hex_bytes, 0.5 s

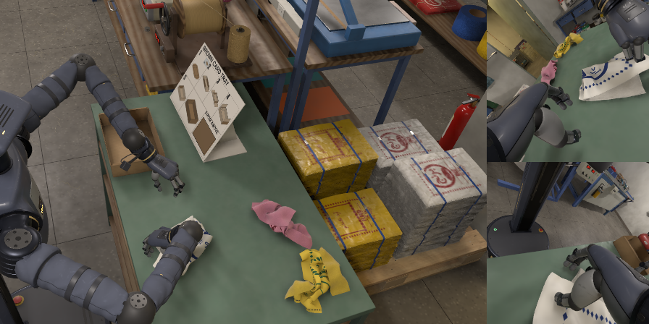R -121 1394 900, 1 100 3, -90 0 45, 52, tips 15 13 125, 24 80 126, 6 80 126, -10 40 66, -22 39 59. L -115 1330 1128, 13 99 -5, -94 14 32, 47, tips 16 -15 125, 24 -77 126, 6 -77 125, -10 -40 66, -21 -39 60. Base. Camera 2270, 8 72 69, 99 -11 0

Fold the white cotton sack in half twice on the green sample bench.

8008118E37FA8037C576A80080080080080080080080080080080080080080080080080080080080080082A800800800800800800800800800800800800800800800800800800
